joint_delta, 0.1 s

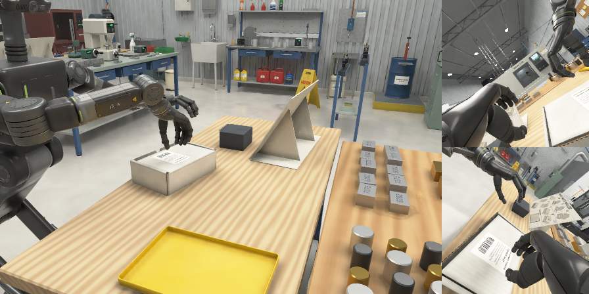R joints 91 21 -80 75 98 -62 -20, 552 16 146, 1 1 -100, 32 95 1, 36, tips 14 22 125, 21 72 126, 4 73 126, -13 73 122, -28 75 109. L joints 25 59 -29 128 2 -39 60, 522 228 161, 72 -18 -67, -65 16 -74, 50, tips 15 -14 125, 21 -79 125, 4 -79 125, -13 -80 121, -28 -81 110. Torso joints 284. Base. Camera 984 -952 538, -25 90 -36, 96 27 1

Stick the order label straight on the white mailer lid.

R527605499656449519672516t501493500i500506499m500506499r501506500l501505500 L500500500499500500500501t500500499i500500500m500500500r500500500l500500500 B500500500
